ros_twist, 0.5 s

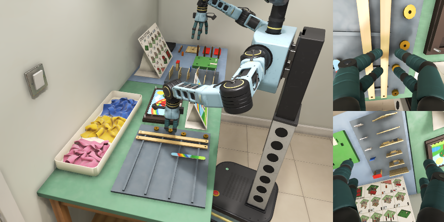R 495 -252 321, 0 0 -100, 0 100 0, 112, tips 19 -66 131, 19 66 131, -19 66 131, -19 -66 131. L 347 384 79, 6 -13 -99, 34 -93 14, 18, tips 19 17 131, 19 -17 131, -19 -17 131, -19 17 131. Base. Camera -69 1231 798, 39 -74 -56, -88 -48 2

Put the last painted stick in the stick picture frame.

right_twist: {linear: {x: 0.000, y: 0.000, z: 0.000}, angular: {x: 0.00, y: 0.00, z: 0.00}}
right_gripper: {position: 0.112}
right_thumb: {thumb_x: 0.000, thumb_y: 0.000, thumb_z: 0.000}
right_index: {index_x: 0.000, index_y: 0.000, index_z: 0.000}
right_middle: {middle_x: 0.000, middle_y: 0.000, middle_z: 0.000}
right_ring: {ring_x: 0.000, ring_y: 0.000, ring_z: 0.000}
left_twist: {linear: {x: -0.167, y: 0.125, z: -0.009}, angular: {x: 0.19, y: 0.07, z: 0.01}}
left_gripper: {position: 0.018}
left_thumb: {thumb_x: 0.000, thumb_y: 0.000, thumb_z: 0.000}
left_index: {index_x: 0.000, index_y: 0.000, index_z: 0.000}
left_middle: {middle_x: 0.000, middle_y: 0.000, middle_z: 0.000}
left_ring: {ring_x: 0.000, ring_y: 0.000, ring_z: 0.000}
cmd_vel: {linear: {x: 0.000, y: 0.000}, angular: {z: 0.000}}
